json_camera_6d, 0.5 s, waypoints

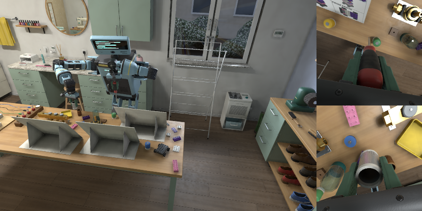R -737 -6 1665, -3 85 52, -94 -20 27, 37. L -361 -149 1590, -3 85 52, -100 -4 1, 29. Base. Camera 1057, 3 -86 -52
{"right": {"position": [-0.737, -0.006, 1.665], "rotation": [-0.337, 0.482, -0.809, -0.941, -0.200, 0.272], "gripper": 0.037}, "left": {"position": [-0.361, -0.149, 1.590], "rotation": [-0.026, 0.520, -0.854, -0.999, -0.037, 0.008], "gripper": 0.029}, "base": [0.000, 0.000, 0.000]}

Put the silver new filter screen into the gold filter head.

{"right": {"position": [-0.551, 0.034, 1.592], "rotation": [-0.154, 0.508, -0.848, -0.987, -0.108, 0.115], "gripper": 0.033}, "left": {"position": [-0.361, -0.149, 1.590], "rotation": [-0.026, 0.521, -0.853, -0.999, -0.037, 0.007], "gripper": 0.000}, "base": [0.000, 0.000, 0.000]}
